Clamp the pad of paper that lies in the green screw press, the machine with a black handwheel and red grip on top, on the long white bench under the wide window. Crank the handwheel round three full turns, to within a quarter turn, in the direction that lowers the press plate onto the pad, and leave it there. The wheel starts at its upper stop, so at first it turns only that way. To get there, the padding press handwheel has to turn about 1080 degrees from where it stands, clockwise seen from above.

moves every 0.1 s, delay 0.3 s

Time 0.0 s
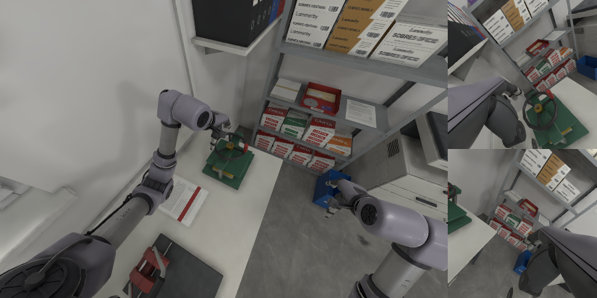C556 R592633286500600500547500588096t515488623i526605624m505606625r484606622l460602603e580639205 L496614341500600500453500412096t515512623i526395624m505394625r484394622l460398603e441629294

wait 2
Lr501511501l500502501
Lr504542494l505524507
Lr505562467l511553495
Lr503548448l512559467
Lr501520459l507536454
Lr500503479l501508467
Lr500500492l499498486
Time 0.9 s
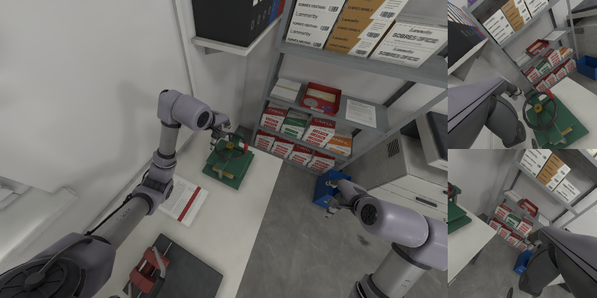C556 R592633286500600500547500588096t515488623i526605624m505606625r484606622l460602603e580639205 L496614341500600500453500412096t515512623i526395624m505394625r489451601l470442605e441629294

Ll500499494
B502504494
B508513479
B515524462
B520530453
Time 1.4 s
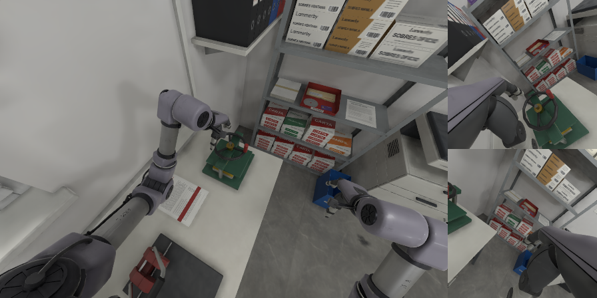C556 R592633286500600500547500588096t515488623i526605624m505606625r484606622l460602603e580639205 L496614341500600500453500412096t515512623i526395624m505394625r489460567l473462560e441629294

B518528457
B511518472
hold
hold
hold
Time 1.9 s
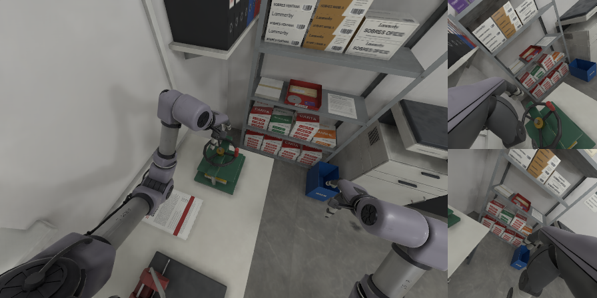C556 R592633286499600500547500588096t515488623i526605624m505606625r484606622l460602603e581639205 L496614341500600500453500412096t515512623i526395624m505394625r489460566l473463560e441629292

hold
hold
hold
L500503502499498497500t500497501i500503501m500503500
L500507504498497494500t500493501i499507501m500507500
L500511506498495491500t500491501i499509501m500510500
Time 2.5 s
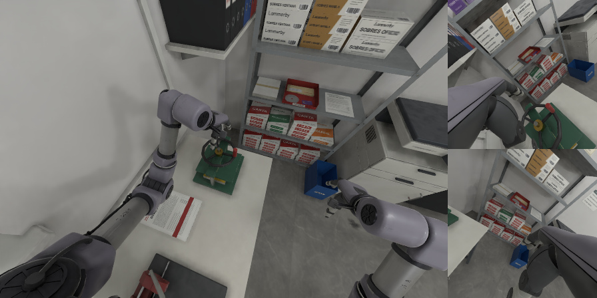C556 R592633286500600500547500588096t515488623i526605624m505606625r484606622l460602603e580639205 L496614341500600500453500412096t515512623i526395624m505394625r489460566l473463560e441629294

L500514508497493489500t500490500i499509500m500511500
L499517509496492487500t500490500i499509500m500510500
L498518510496492486500t500490500i499510500m500510500
L499520511496491485500t500489500i499510500m500510500
L500519511496491486500t500494500i499508500m500505500
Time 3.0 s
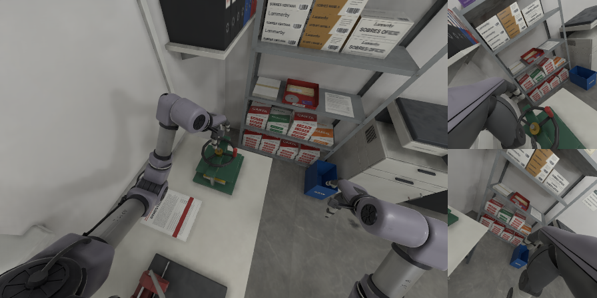C556 R592633286500600500547500588096t515488623i526605624m505606625r484606622l460602603e580639205 L497618343512599497459502409083t515502624i525405626m505405625r489460566l473463560e435631293

L500520511496491485500t500495500i500503500m500505500
L500520510496491485500t500497500m500502500
L499521509496491485500t500486499i500506499m500508499r500500498l500500498
L501520509497491486500t500499500i500502500m500501500r500500499l500499500
L501519508497491486500l500500501
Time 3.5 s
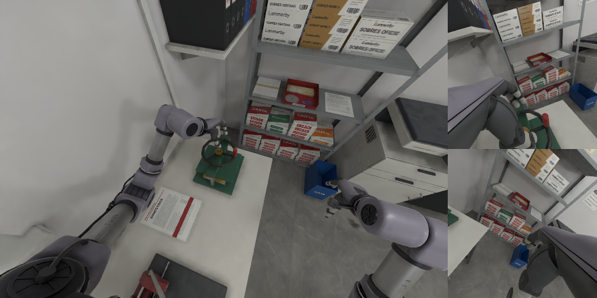C556 R592633286500600500547500588096t515488623i526605624m505606625r484606622l460602603e580639205 L497628348537593494474503403057t515489624i524418626m505417625r489460566l473463560e423634288

L502517507497492487500i500498500r500500501l500500501
L502514505497494490500
L502510504498496493500
L502506502499497496500
L501502500
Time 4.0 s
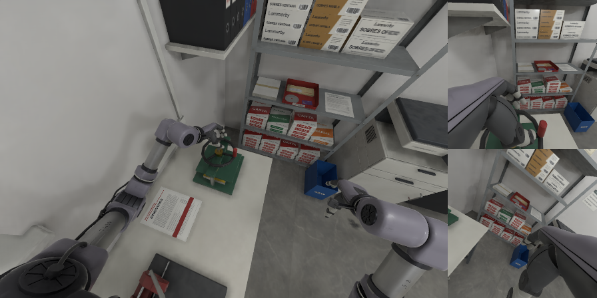C556 R592633286500600500547500588096t515488623i526605624m505606625r484606622l460602603e580639205 L498637353559580495490501400051t515486624i523420626m505420625r489460566l473462560e415638281

hold
hold
L508509499
L516518499t500497500i500502500m500502500
L523526498t500494500i500505500m500505500
